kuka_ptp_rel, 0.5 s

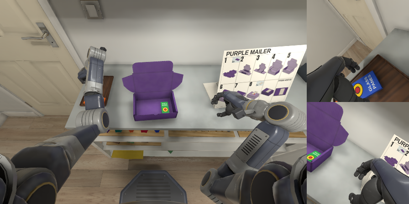R joints 24 10 14 125 36 -101 -24, 407 -281 933, 15 19 -97, 98 11 17, 42, tips 15 18 124, 24 75 126, 7 75 126, -10 41 66, -21 39 60. L joints 2 54 7 46 -41 -87 69, 640 362 853, 0 0 -100, -21 -98 0, 75, tips 15 -2 124, 24 -91 125, 6 -92 125, -10 -41 66, -21 -39 60. Torso joints 565. Base. Head 0 55. Camera 106 0 1415, 57 0 -82, 0 -100 0

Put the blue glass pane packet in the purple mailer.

L: PTP_REL {A1 0.23, A2 -1.43, A3 -0.07, A4 -3.24, A5 -0.08, A6 3.73, A7 2.80}
L: GRIP(58.8)
L: SET_thumb({thumb_x 0.2, thumb_y -10.8, thumb_z 0.1})
L: SET_index({index_x -0.1, index_y 6.6, index_z 0.0})
L: SET_middle({middle_x -0.1, middle_y 6.7, middle_z 0.0})
L: SET_little({little_x -0.2, little_y -1.1, little_z -2.1})
